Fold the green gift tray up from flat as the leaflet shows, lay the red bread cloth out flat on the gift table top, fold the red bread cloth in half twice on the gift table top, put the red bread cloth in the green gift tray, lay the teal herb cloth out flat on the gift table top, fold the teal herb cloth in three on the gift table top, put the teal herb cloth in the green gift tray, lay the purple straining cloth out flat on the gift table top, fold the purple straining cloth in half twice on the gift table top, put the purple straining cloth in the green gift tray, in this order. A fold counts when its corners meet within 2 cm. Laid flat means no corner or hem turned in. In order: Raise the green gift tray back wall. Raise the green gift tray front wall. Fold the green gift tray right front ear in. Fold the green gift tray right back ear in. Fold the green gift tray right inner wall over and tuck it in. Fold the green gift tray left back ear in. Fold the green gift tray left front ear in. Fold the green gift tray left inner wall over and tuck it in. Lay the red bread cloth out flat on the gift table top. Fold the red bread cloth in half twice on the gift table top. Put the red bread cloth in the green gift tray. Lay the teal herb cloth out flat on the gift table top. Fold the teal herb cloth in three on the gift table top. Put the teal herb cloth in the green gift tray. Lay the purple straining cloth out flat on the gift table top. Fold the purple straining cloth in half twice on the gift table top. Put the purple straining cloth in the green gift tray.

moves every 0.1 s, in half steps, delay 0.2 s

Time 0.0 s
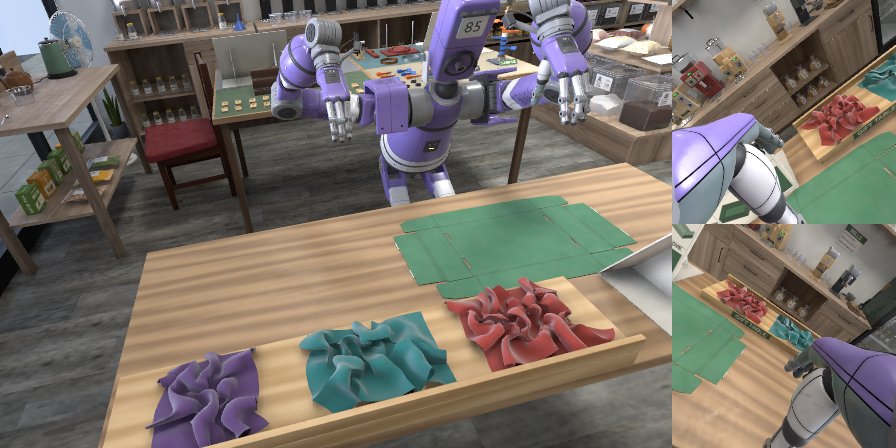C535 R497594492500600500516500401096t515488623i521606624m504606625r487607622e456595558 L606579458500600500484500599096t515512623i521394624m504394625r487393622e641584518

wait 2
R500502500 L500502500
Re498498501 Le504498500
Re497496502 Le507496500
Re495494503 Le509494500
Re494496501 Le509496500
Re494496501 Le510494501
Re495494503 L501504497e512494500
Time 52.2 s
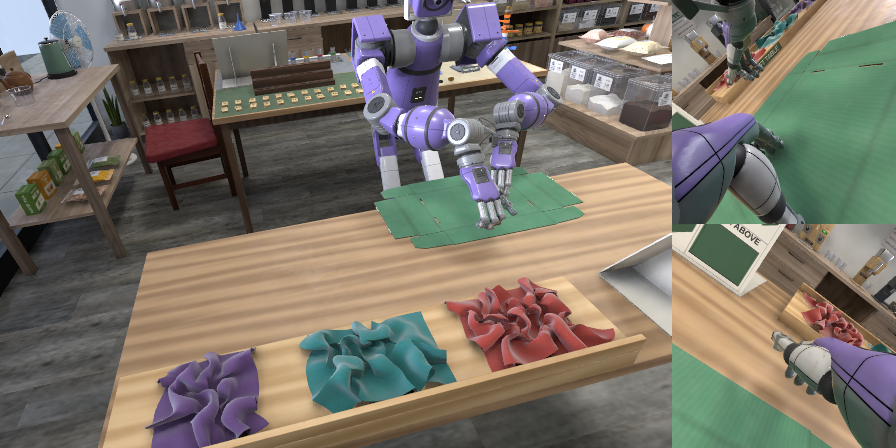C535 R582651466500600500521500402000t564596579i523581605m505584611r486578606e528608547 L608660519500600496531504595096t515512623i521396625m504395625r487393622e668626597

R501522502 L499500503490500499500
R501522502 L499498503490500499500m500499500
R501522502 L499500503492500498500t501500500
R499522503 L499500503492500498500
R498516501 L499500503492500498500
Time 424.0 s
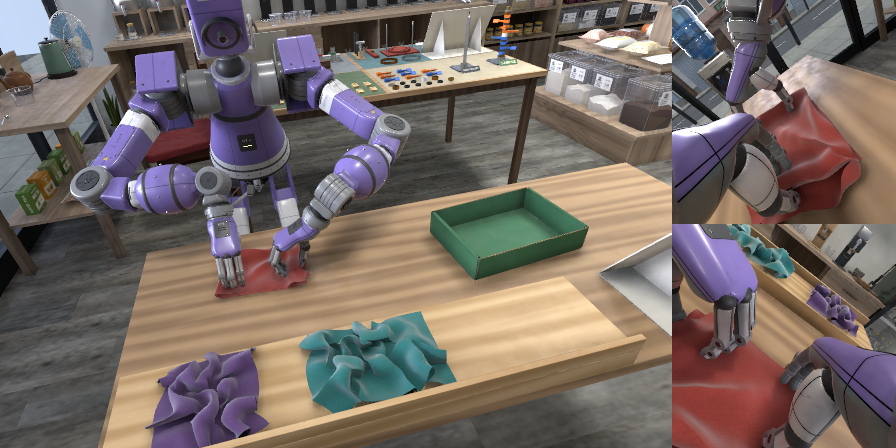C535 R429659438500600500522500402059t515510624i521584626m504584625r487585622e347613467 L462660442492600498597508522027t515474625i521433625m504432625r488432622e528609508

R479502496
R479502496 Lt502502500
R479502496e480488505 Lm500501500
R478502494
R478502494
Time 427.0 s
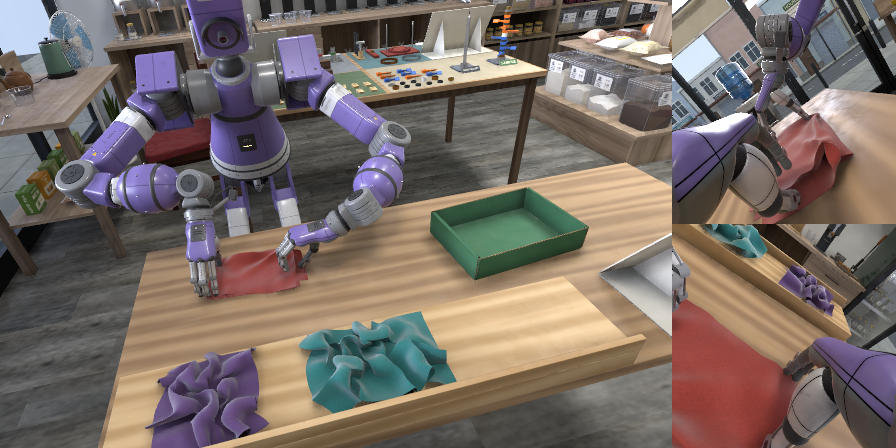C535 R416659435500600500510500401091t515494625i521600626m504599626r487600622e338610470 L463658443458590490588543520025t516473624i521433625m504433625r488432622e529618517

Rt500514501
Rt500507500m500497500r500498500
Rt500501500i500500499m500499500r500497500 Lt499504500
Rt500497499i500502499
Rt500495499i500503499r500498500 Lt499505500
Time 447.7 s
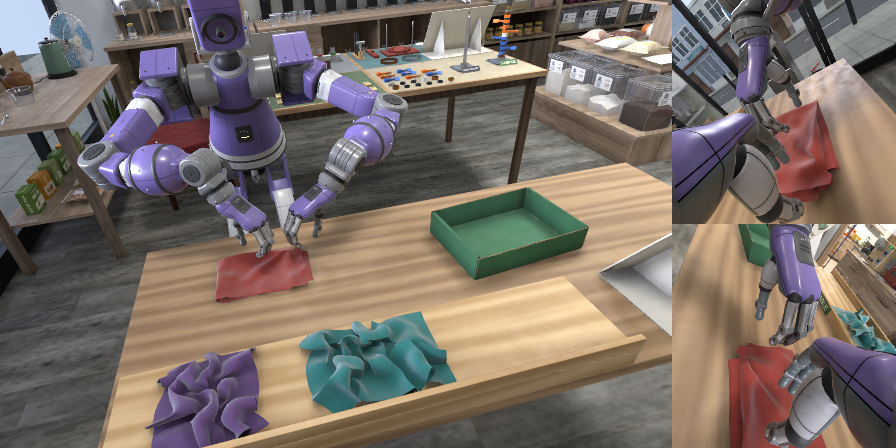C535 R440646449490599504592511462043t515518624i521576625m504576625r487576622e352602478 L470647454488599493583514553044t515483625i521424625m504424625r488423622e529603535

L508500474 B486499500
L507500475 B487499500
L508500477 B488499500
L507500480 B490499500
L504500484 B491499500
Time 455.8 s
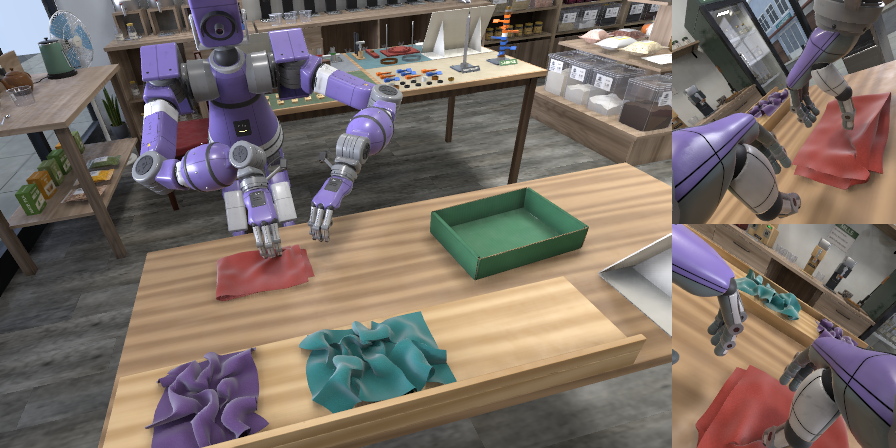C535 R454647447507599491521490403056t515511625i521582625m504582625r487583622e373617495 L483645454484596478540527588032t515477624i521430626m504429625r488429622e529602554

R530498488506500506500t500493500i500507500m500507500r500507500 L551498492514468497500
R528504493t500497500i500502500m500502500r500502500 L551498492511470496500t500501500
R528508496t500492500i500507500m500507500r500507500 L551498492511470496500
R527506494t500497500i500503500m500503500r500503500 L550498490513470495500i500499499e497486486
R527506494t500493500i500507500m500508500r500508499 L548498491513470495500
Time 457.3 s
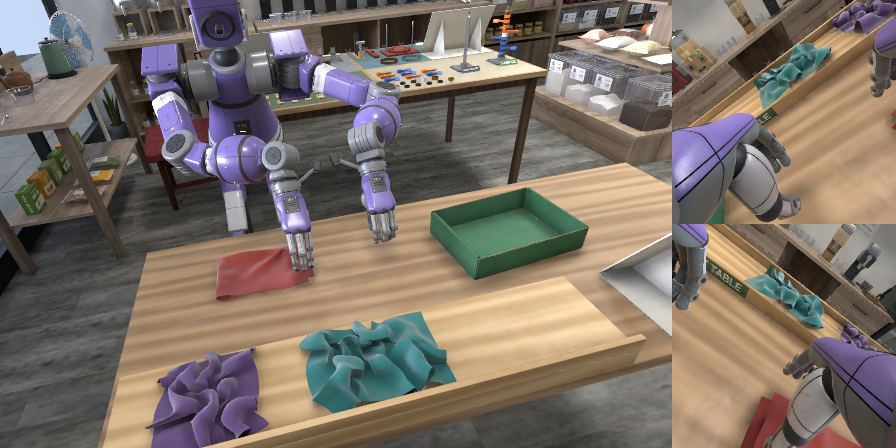C535 R471648441500600500522500402096t515490624i521600626m504605626r487605622e396605495 L514644450500600499477501597035t515478624i521428625m504427625r488427622e527597547

Rt501498499i496503498m501447473r501449486
Ri496502499m502450456r503439456
Ri497502499m502471460r503459448
Rr502486460
Rr500499487
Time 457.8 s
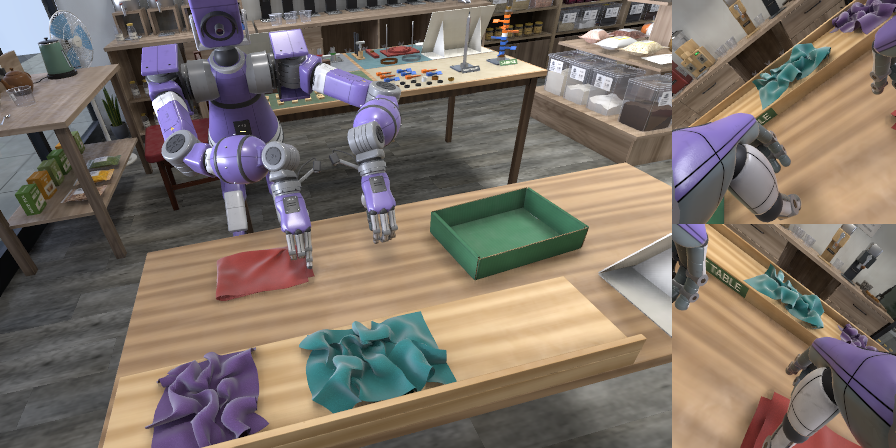C535 R471648441500600500522500402075t515488623i517603625m505553600r488554606e396606495 L514644450500600499478501597035t515478624i521428625m504427625r488427622e527597547

Rm500499495r500500495
R502502499t500506502i500498501m500500496
R503508501t500507502i500496502
R502512503t500509501i500493501e497498499
R502516503t500511500i500489501e496496498
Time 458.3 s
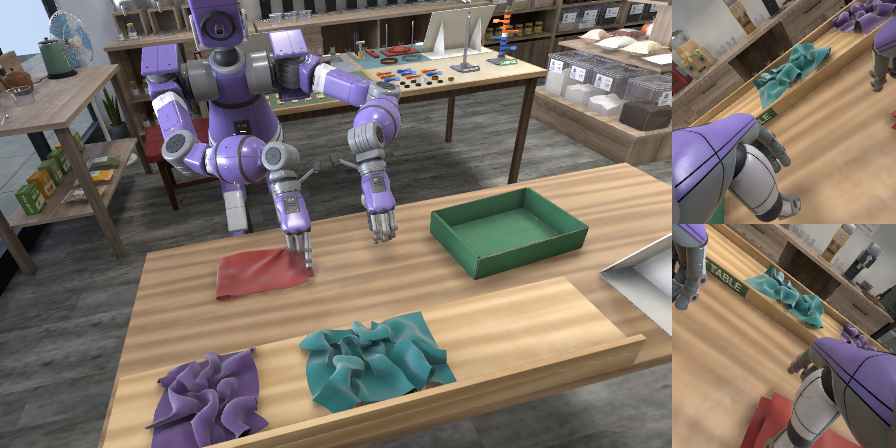C535 R471648441500600500522500402070t516489623i515605624m506543575r490540567e396606495 L514644450500600499478501597035t515478624i521428625m504427625r488427622e527597547

R501514502t500510500i500490500e496496498
R501516502t500511500e497498499
R501516502t500512500i500492499e497498499 L500498500
R502516503t499512500i499489500e499498498
R501516502t500510500i500488500e500498500
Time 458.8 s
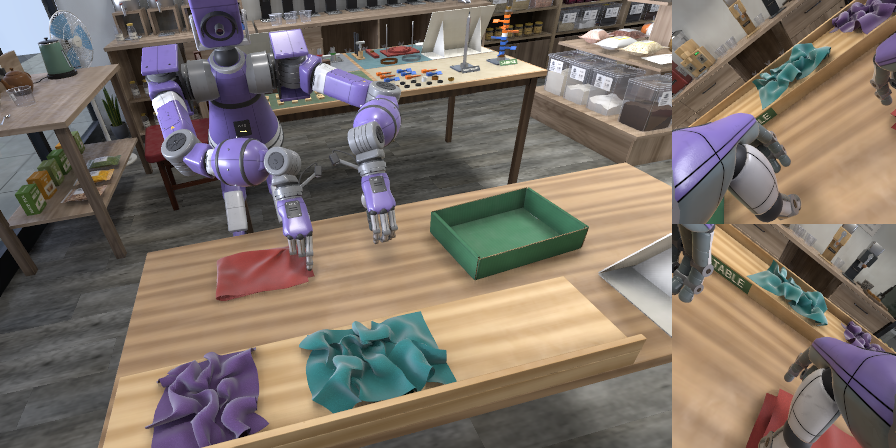C535 R471652442500600500522500402047t516505625i515591626m506544575r490540566e395605495 L514644450500600499478501597035t515478624i521428625m504427625r488427622e527597547

R501518502t500508500i500488500e500498500
R501520502t500500499i500498500e500498500
R500520500t500507499i500492499m500500498r500500498
R499516498t500501500i500497500m500499500r500501500e500498500
R500514500t500503500i500494499m500500499r500501500e499496498
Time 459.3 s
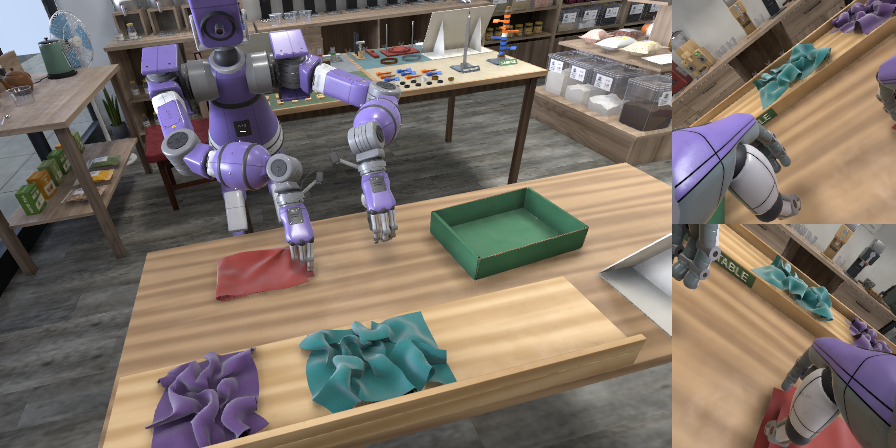C535 R472656443500600500522500402026t515519625i515576626m506544574r490540566e396604495 L514644450500600499478501597035t515478624i521428625m504427625r488427622e527597547

R500512500t501509498i501489498m500500498r500500498e499494498
R500512500t499500500i499500500m500500501r500499500
R500508500t500498501i500503501
Ri499506501m500500502r500500502
Rt500495501i500504501
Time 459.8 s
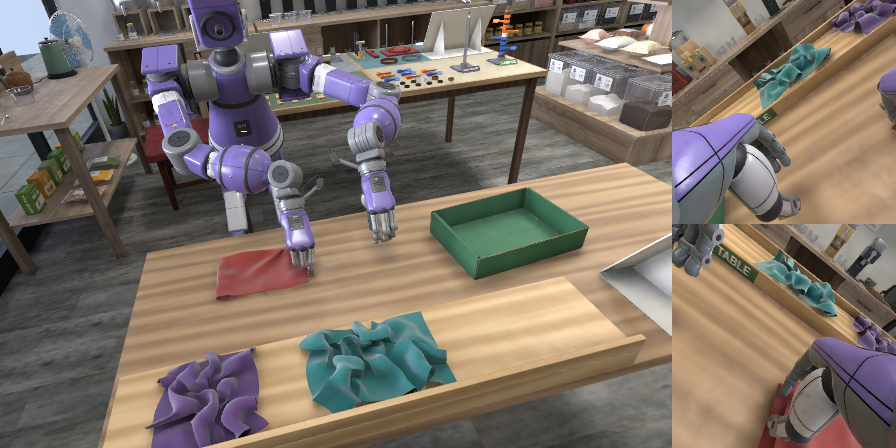C535 R472660442500600500522500402015t516526623i516567624m506543572r490541565e396604495 L514644450500600499478501597035t515478624i521428625m504427625r488427622e527597547

hold
Rt500494500
Rt500498500i500501500
Rt500500501i500499500
Rt500507499i500494499m500500499r500500499
Rt501513497i501488497m500500497r500500497
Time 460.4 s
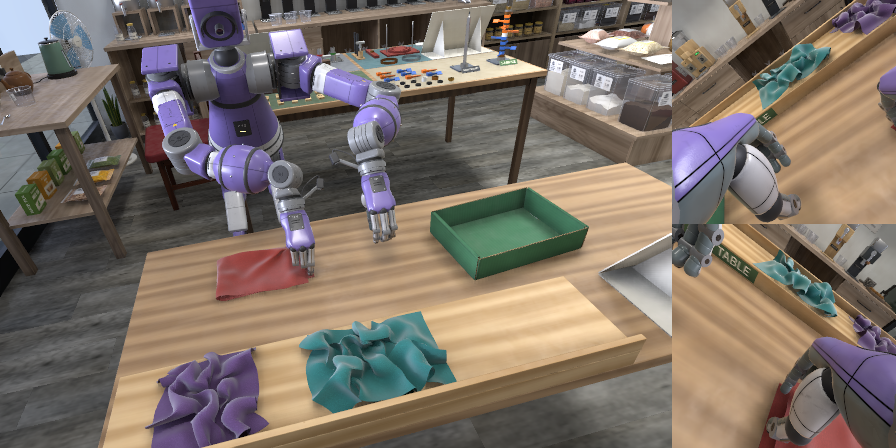C535 R472660442500600500522500402019t515523624i515571625m506543574r490540566e396604495 L514644450500600499478501597035t515478624i521428625m504427625r488427622e527597547

Rt501517496i501485496
R500506500i501489497m500500497r500500497
Rt501509498i501492498m500500497r500500497
Rt501504500i501496500m500500497
Rt500503500m500500497r500500497
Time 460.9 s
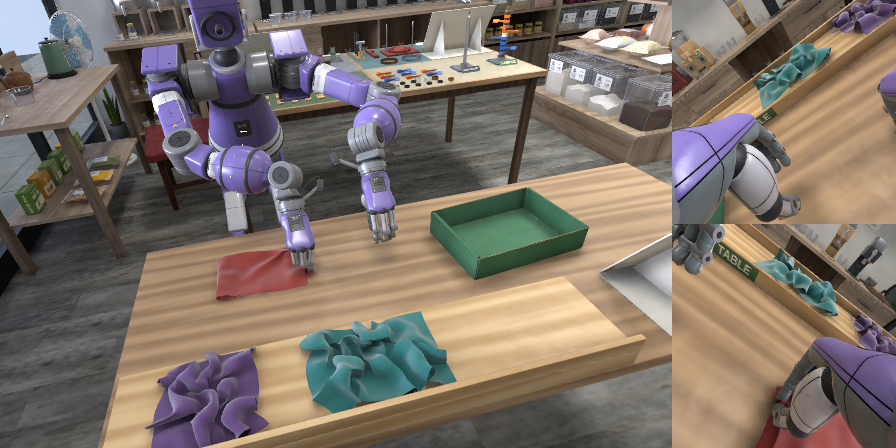C535 R472661442500600500522500402000t516538621i517556622m506543571r490540563e396604495 L514644450500600499478501597035t515478624i521428625m504427625r488427622e527597547

Rt500503500i500497500m500500497r500500497
Rt500505499i500494499m500500497
Rt501506499i501493498m500500497r500501497
Rt501508498i501492497
Rt501509497i502491496m500501498
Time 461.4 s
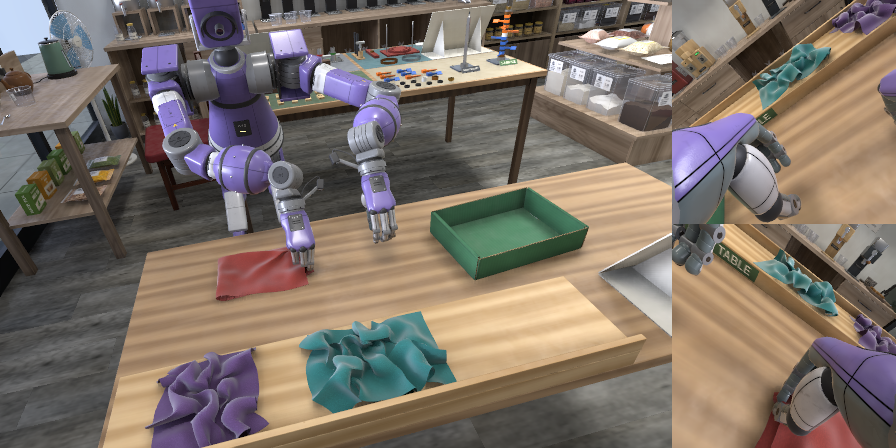C535 R472661443500600500522500402000t516540622i516555623m506543566r490540558e396604495 L514644450500600499478501597035t515478624i521428625m504427625r488427622e527597547

Rt501510497i502490496r500501499
Rm500501499
Rm500501499r500502499
R499502498
Ri501489496
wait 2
Rt501510496
hold
R497494499i502489496
R495486499e491486492
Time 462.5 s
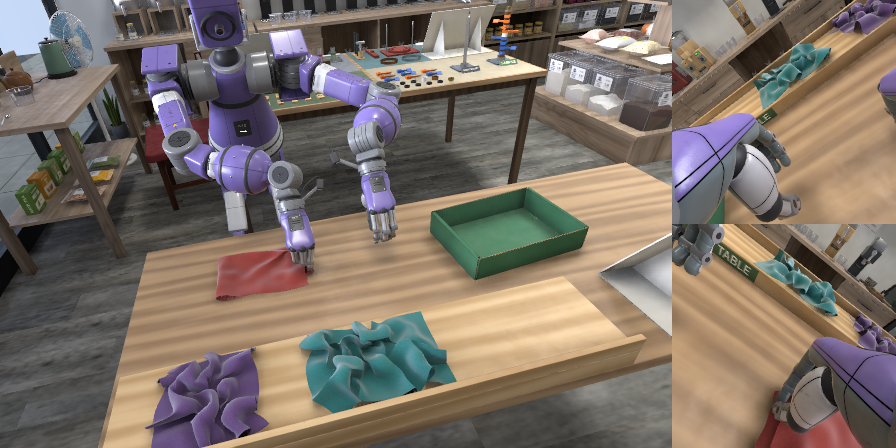C535 R472661442500600500522500402000t516541622i516555624m507545563r490544555e396604495 L514644450500600499478501597035t515478624i521428625m504427625r488427622e527597547

R494482497e490478490
R495480496t501511496e492480491
R496480498i502488495e493486492
R496482498e493490495
R496488498e495494499
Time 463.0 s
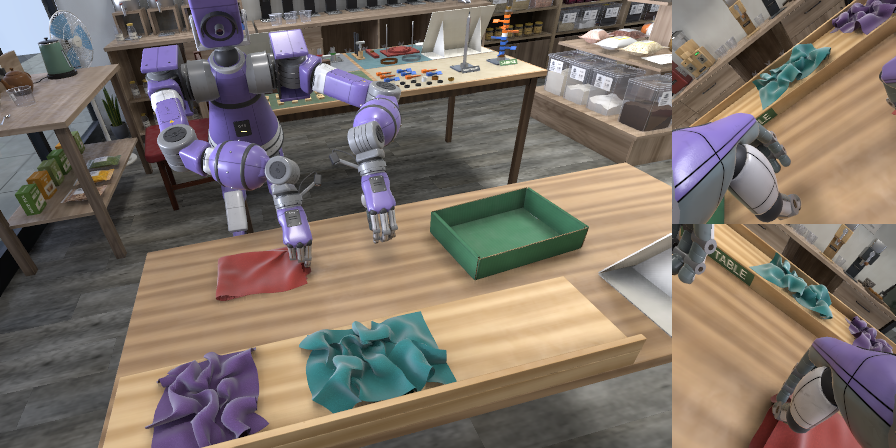C535 R471657442500600500522500402000t516540622i517555624m507545563r490544555e394601493 L514644450500600499478501597035t515478624i521428625m504427625r488427622e527597547

Re498498501
hold
hold
R485476495
R470452487
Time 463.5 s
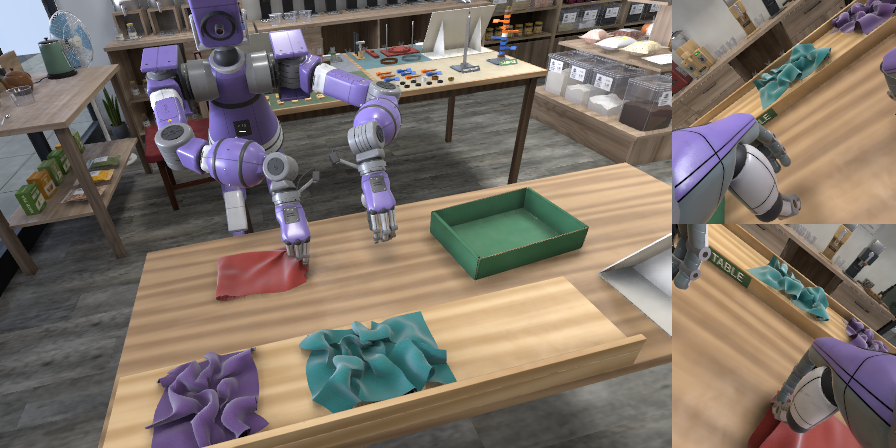C535 R470655442500600500522500402000t516540622i517555624m507545563r490544555e393599492 L514644450500600499478501597035t515478624i521428625m504427625r488427622e527597547

R462440485
R461440488
R458444487
R454450487e453472486
R448450486e449470488
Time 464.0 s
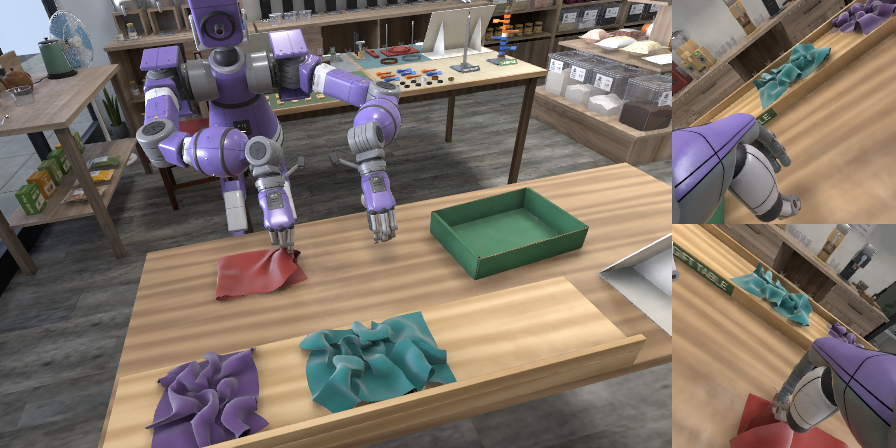C535 R462642439500600500522500402000t516540622i517555624m507545563r490544555e385595489 L514644450500600499478501597035t515478624i521428625m504427625r488427622e527597547

R447450484e450474489
R450450485e454476492
R454456487
R471468489
hold
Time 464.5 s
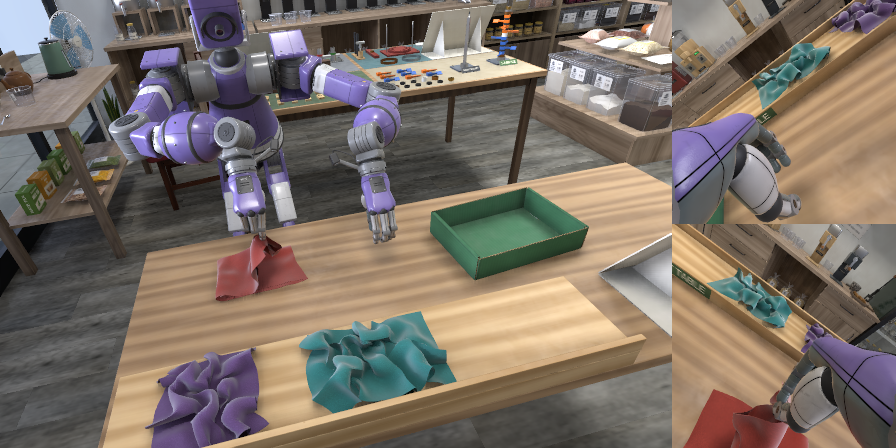C535 R449630435500600500522500403000t516540622i517555624m507545563r490544555e372588486 L514644450500600500478501597035t515478624i521428625m504427625r488427622e527598547

R500500500
hold
Ri502488496
hold
hold
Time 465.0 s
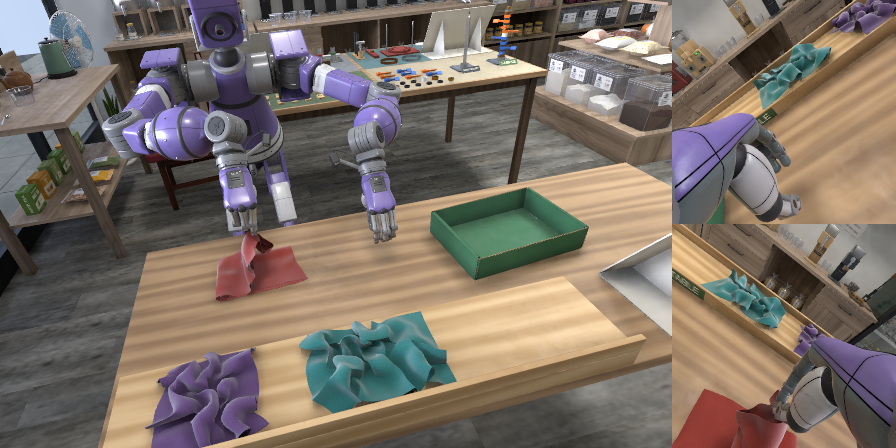C535 R445626434500600500522500402000t516540622i517555624m507545563r490544555e369586485 L514644450500600499478501597035t515478624i521428625m504427625r488427622e527598547

Rt501512496i502488495
Rt501513496
hold
hold
Ri502487495
hold
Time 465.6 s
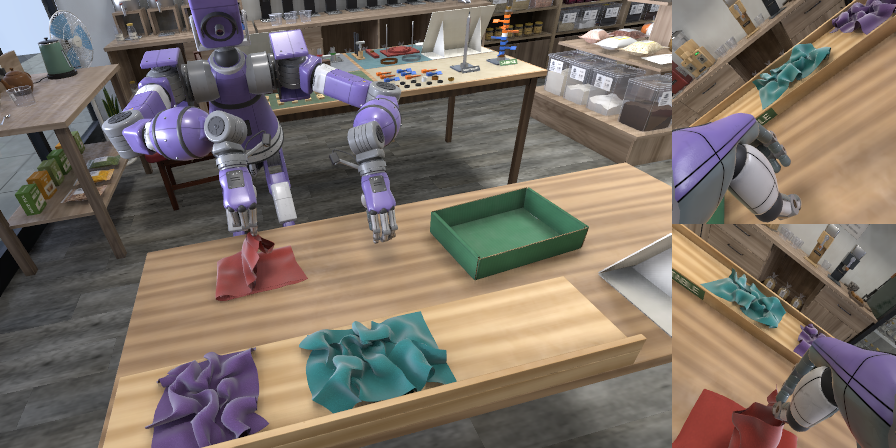C535 R445626434500600500522500402000t516540623i517554624m507545563r490544555e369586485 L514644450500600499478501597035t515478624i521428625m504427625r488427622e527598547

Rt501513495
Ri502486494
hold
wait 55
B499498500
B497491500
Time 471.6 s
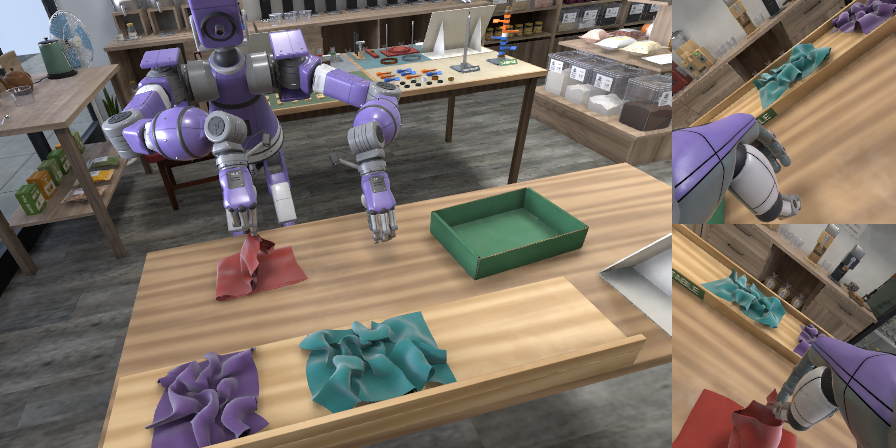C535 R445626434500600500522500402000t515541623i516555624m507545563r490544555e369586485 L514644450500600499478501597035t515478624i521428625m504427625r488427622e527598547

B494483500
B491476500
B489471500
B488469501
B488469501
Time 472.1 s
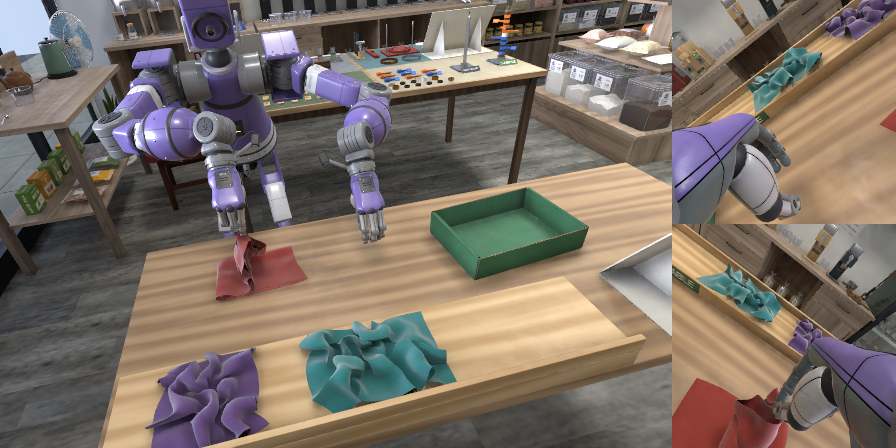C535 R439626435500600500522500402000t515541623i516555624m507545563r490544555e363586486 L507644451500600499478501597035t515478624i521428625m504427625r488427622e521598548

B490473500
B492478500
B495486500
R504500500500500500500
hold
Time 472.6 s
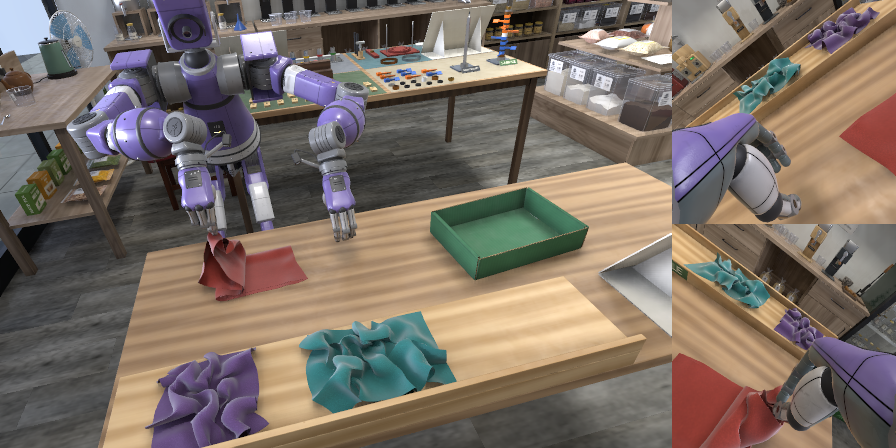C535 R422626437500600500522500403000t515541623i516555624m507545563r490544555e347586488 L490644453500600499477501597035t515478624i521428625m504427625r488427622e505598550

hold
hold
R497500499
hold
hold
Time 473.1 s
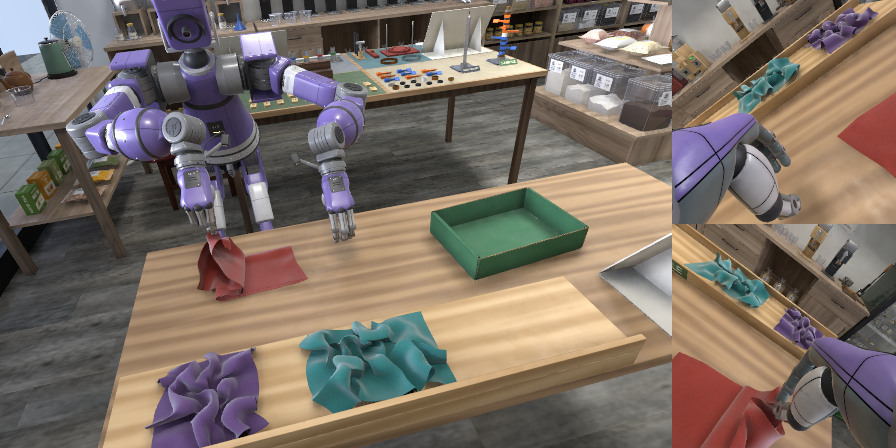C535 R422626437500600500522500403000t515541623i516555624m507545563r490544555e346586488 L490644453500600499477501597035t515478624i521428625m504427625r488427622e504598550

hold
hold
hold
R480492489 L478506490
R460486474 L459510480
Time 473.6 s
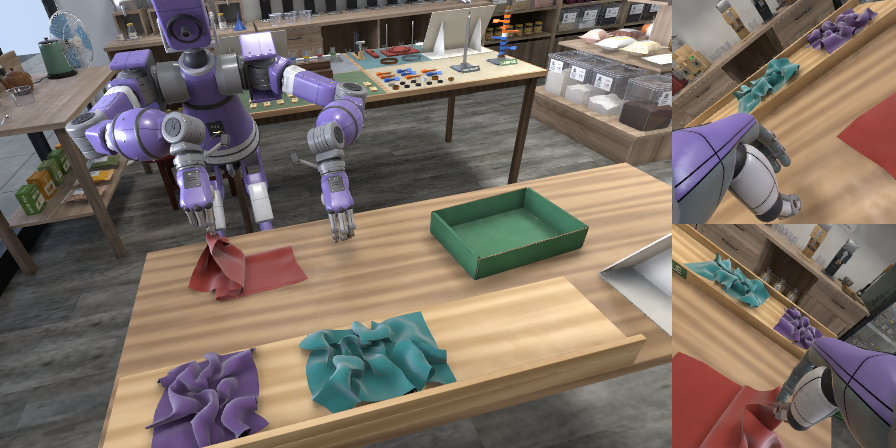C535 R422626437500600500522500403000t515541623i516555624m507545563r490544555e346586488 L490644453500600499477501597035t515478624i521428625m504427625r488427622e503598550

R450484469 L447514475
R451486470 L448514474
R452484472 L449514476
R450486473 L450512478
R453500478 L449512476
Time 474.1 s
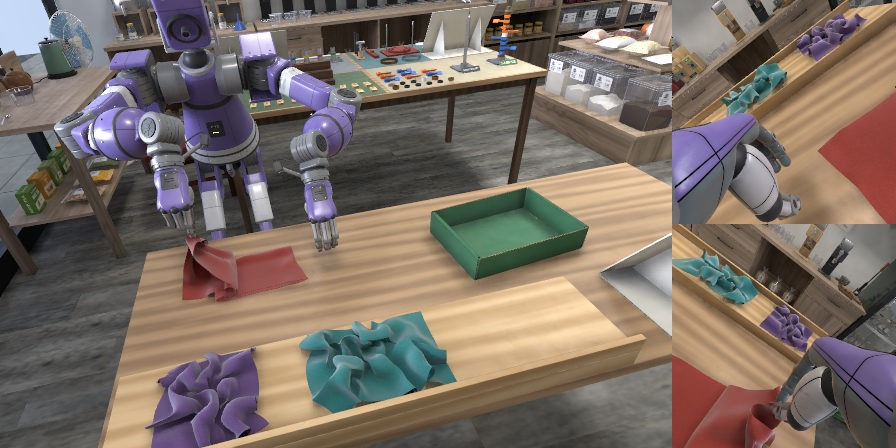C535 R411623431500600500522500403000t515541623i516555624m507545563r490544555e339585488 L479647448500600499477501597035t515478624i521428625m504427625r488427622e499600544

R454516485e465504504 L451512475
R458522487e466506505 L454512476e470502468
R459522489e467508507 L455514477501502502500
R460522491 L471522486
R457526490 L488532495500500500500
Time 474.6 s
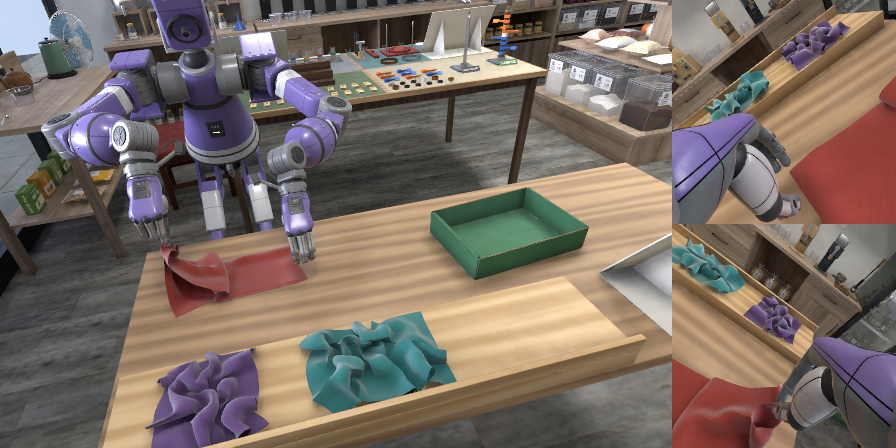C535 R399625426500600500522500403000t515541623i516555624m507545563r490544555e330586489 L466650441500600500478500597035t515478624i521428625m504427625r488427622e491602536

R457522490 L497536499
R460520491 L497536499
R475512493 L498524501
R492504498 L500514500502500499500
L502510499503500501500
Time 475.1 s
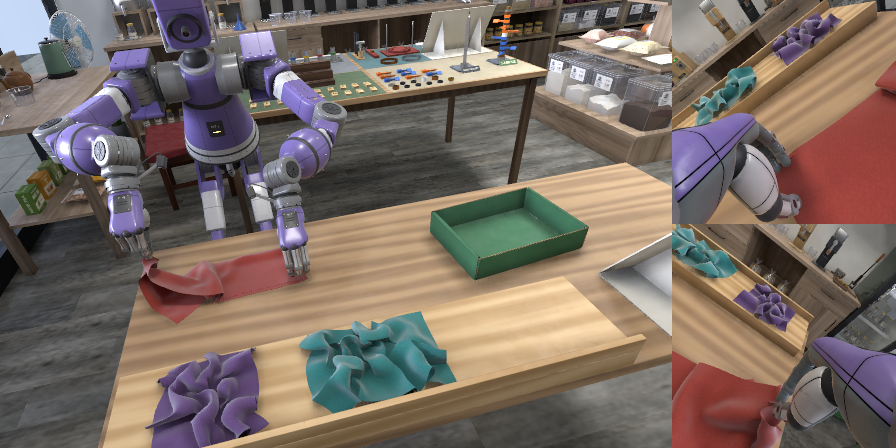C535 R389630424500600500522500403000t515541623i516555624m507545563r490544555e322589492 L463658440500600500478500598035t515478624i521428625m504427625r488427622e487606534

L500508500
hold
hold
hold
L498506501497500499500i500499500
L498506501495500499500t500498500i500502500m500502500r500503500
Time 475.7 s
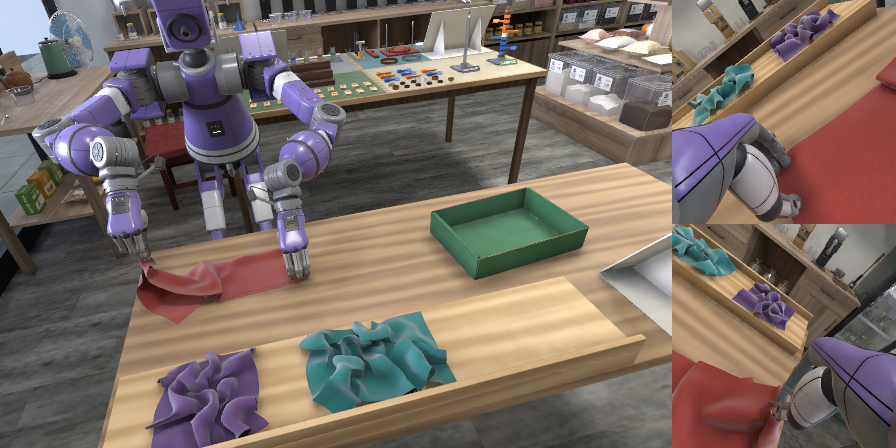C535 R388631423500600500522500403000t515541623i516555624m507545563r490544555e321589492 L463660440500600501478499598035t515478624i521428625m504428625r488427622e486606533

Lt501495500i500503500m500501500r500506500
Lt502488498i500506499m500503499
Lt502482496i500509498m500504499r500504500
Li500508498m500505499r500503500
Lt501490498i500507499m500504500r500503500
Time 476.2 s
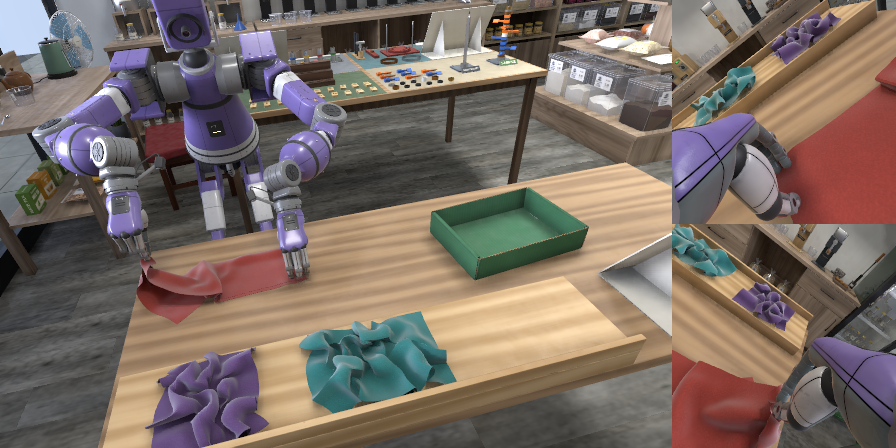C535 R388631424500600500522500403000t515541623i516555624m507545563r490544555e321589492 L462660440500600498478502597032t514476624i521430625m504429625r488431622e487607534

Li500505499m500504500r500503500
Lt500496500i500504500m500504500r500503500
Lt500496499i500504499m500504500r500504500
Lt500495499i500504500m500504500r500504500
Li500505499m500504500r500504500
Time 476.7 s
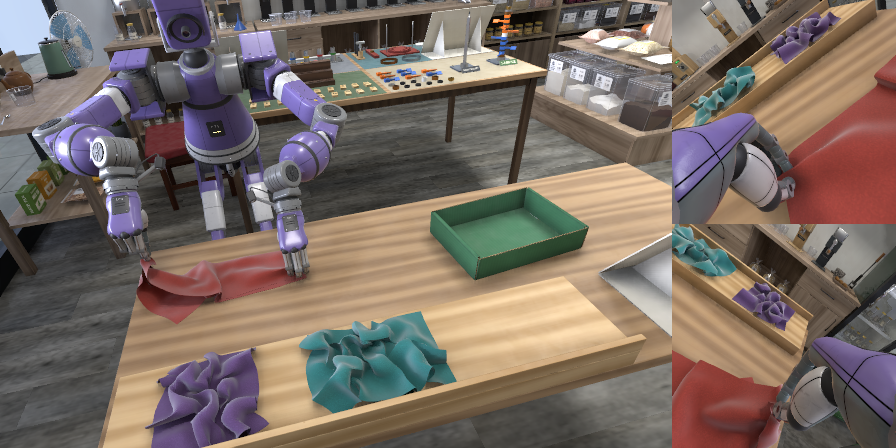C535 R388631423500600500522500403000t515541623i516555624m507545563r490544555e321589492 L462661440500600498478502598006t516459621i521440623m504436624r488436622e487607534

Lt500495499
Lt500495498i499505498m500503499r500503500
Lt500494498i499505499
Li500506499m500502500r500502500
L500500500i500506499
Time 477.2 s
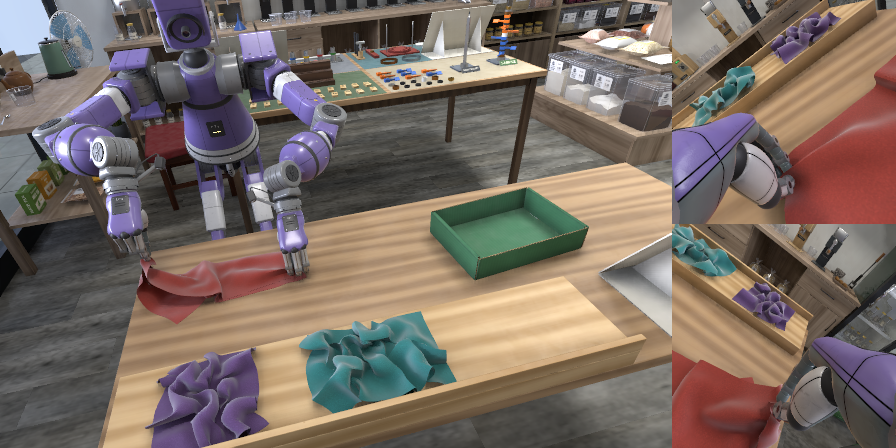C535 R388631423500600500522500403000t515541623i516555624m507545563r490544555e321589492 L462661440500600498478502597000t517457621i521442624m504441624r488442622e487607534

Lt500493498m500501500r500501500
L500502500i499507498m500502500r500502500
hold
Lt500492497m500502500
Li500508498r500501500
L499496503t501491497
L500484507i500508497m500502499r500501500
L500472507i500509497r500501500
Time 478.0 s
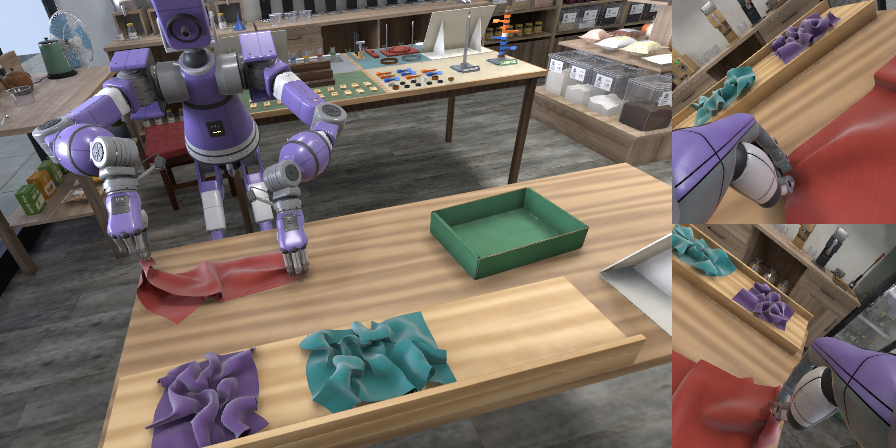C535 R388631423500600500522500403000t515541623i516555624m507545563r490544555e321589492 L462660440500600498478502597000t516457622i520443625m504444624r488446622e487607534

L500468507t501490497r500502500
L498468508
L499470510m500502500
L500476507t500490496i499510496
L499488503r500501500
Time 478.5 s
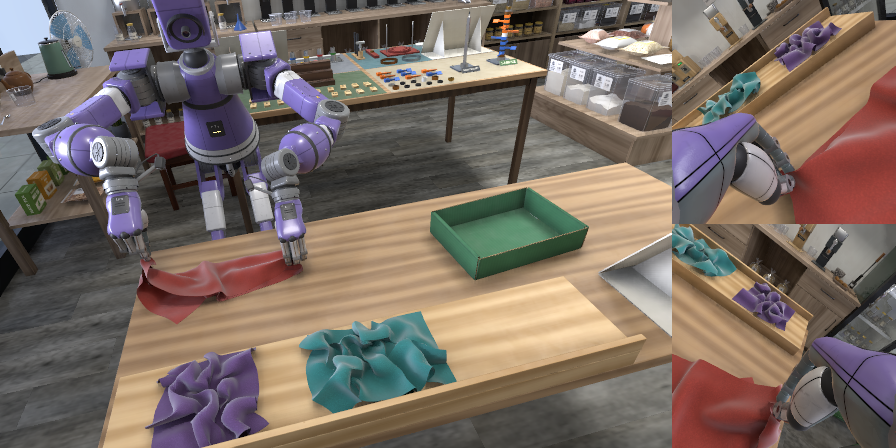C535 R388631423500600500522500403000t515541623i516555624m507545563r490544555e321589492 L462654442500600498478502598000t516456622i521442625m504445623r488447622e489605535

Li499511496m500502499
hold
hold
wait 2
L503510498
L507520496
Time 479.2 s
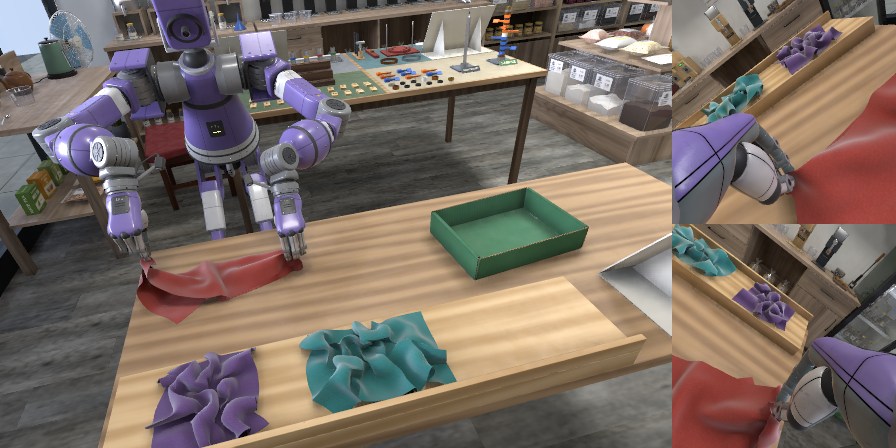C535 R388631423500600500522500403000t515541623i516555624m507545563r490544555e321589492 L462651443500600498478502597000t516456622i521442625m504446624r488449622e490604536

L509526495e498502497
L508526493503500501500
L509524492
L508522493
L507518496t500494497i499508497m500501500r500498500
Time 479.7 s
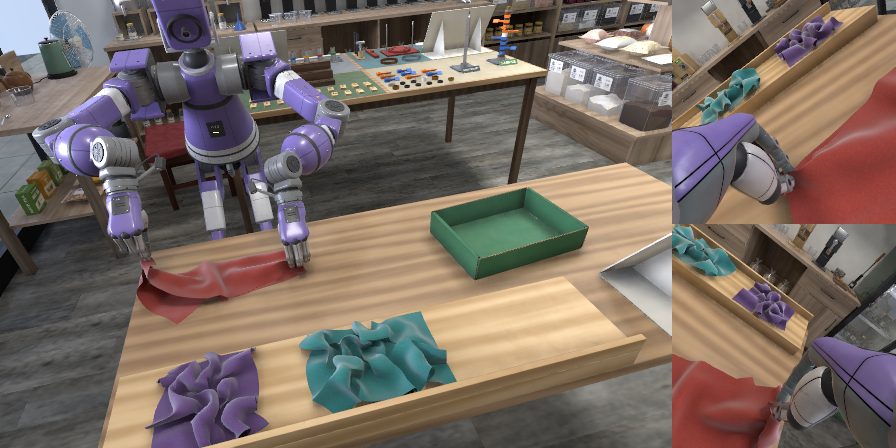C535 R388631423500600500522500403000t515541623i516555624m507545563r490544555e321589492 L463656442500600500478500598000t516456622i521442625m504446624r488449622e489605535

L502512499t499503500i500502499m500497501r500494500
L500508500t499510502i500498500m500494502r500491500
L500508500t499510502
Lt499513502i500492501m500492501r500492500
Lt500508501
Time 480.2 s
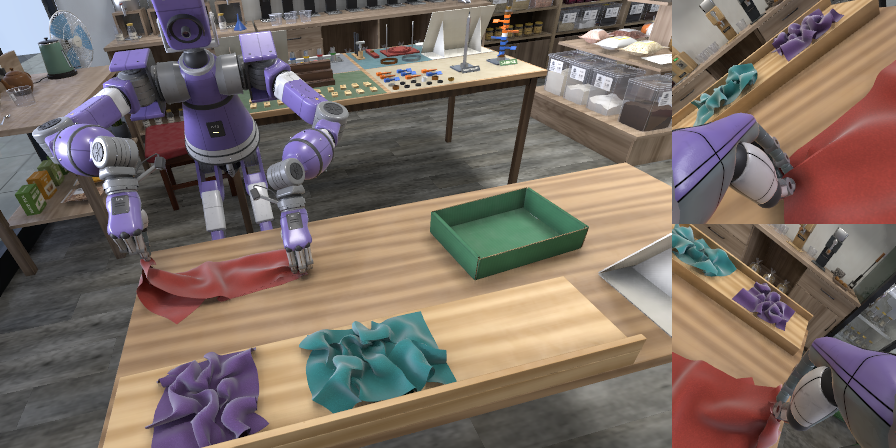C535 R388631423500600500522500403000t515541623i516555624m507545563r490544555e321589492 L465660441500600500478500598001t516459623i521443625m504443625r488443622e488606535

Li500493500m500494500
hold
hold
Lt500504500i500495500m500496500r500497500
Lt500506500i500494500m500494500r500496500
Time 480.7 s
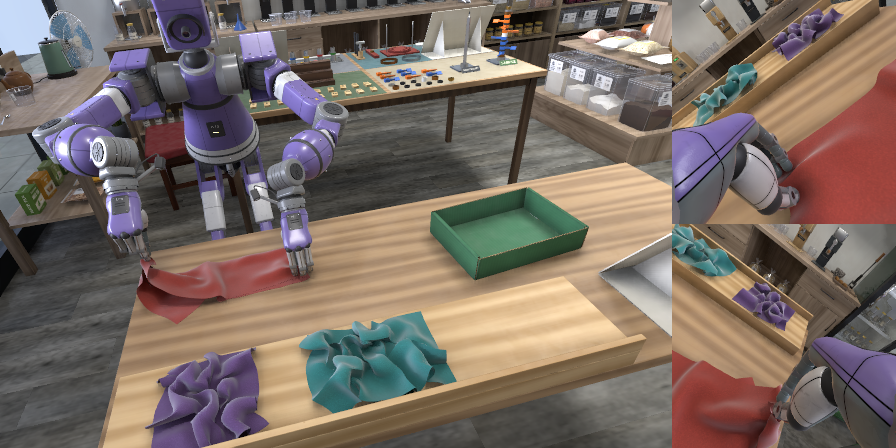C535 R388631423500600500522500403000t515541623i516555624m507545563r490544555e321589492 L465660441500600500478500598020t515471624i521435625m504435625r488436622e488606535

Lt500507499i500494500
Lt500506500
Lt500507499i500495500m500495500r500496500
Lt500504500i500494500m500494500r500495500
Lt500504500i500493500m500492500r500494500
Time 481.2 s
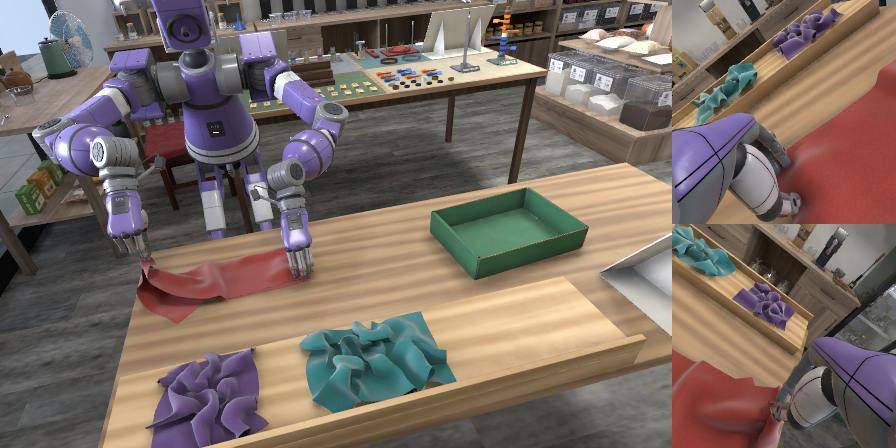C535 R388631423500600500522500403000t515541623i516555624m507545563r490544555e321589492 L465660441500600500478500598033t515477624i521429625m504429625r488432622e488606535

Lt500503501i500492501m500492501r500494500
L498500501
L495488503
L493474504i500499500m500499500
L490466503t501495499i500502499r500502500
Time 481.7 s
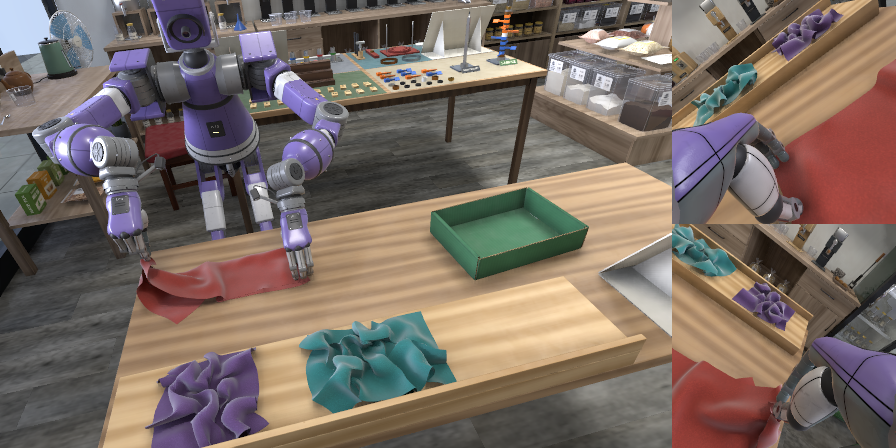C535 R388631423500600500522500403000t515541623i516555624m507545563r490544555e321589492 L464660441500600500478500598048t515483624i521419626m504420625r488423622e488606535

L489468504t501488498i500507499m500504499
L494480501t500501500i500502500m500502500r500500499
Lt500502500i500501500m500501500r500499500
Lt500507501i500500501m500502500
Li500501500
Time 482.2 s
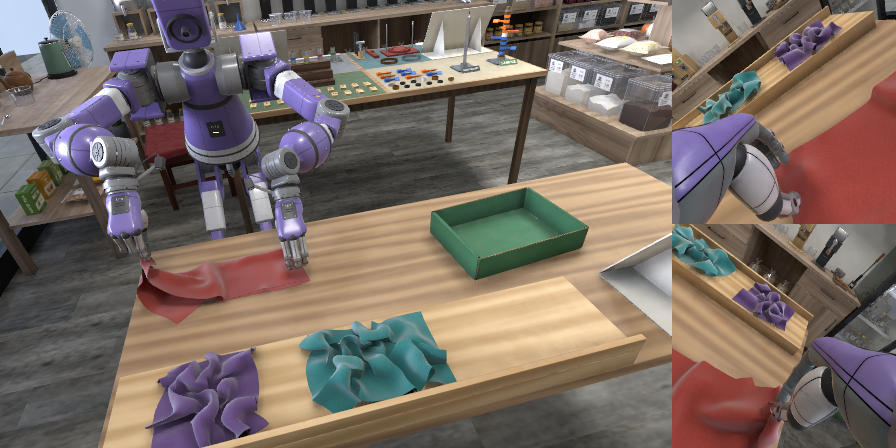C535 R388631423500600500522500403000t515541623i516555624m507545563r490544555e321589492 L462653442500600500478500597041t515478624i521423625m504421625r488424621e489604535

L500502500t500500501i500502500r500502500
L499508498t500497500m500500501
L497518495497500499500t500492499i500504500m500501500r500504500
L494522494t500498500m500505500
L495522496497500499500t500496499m500502499
L498518497497500499500t500502500m500502500
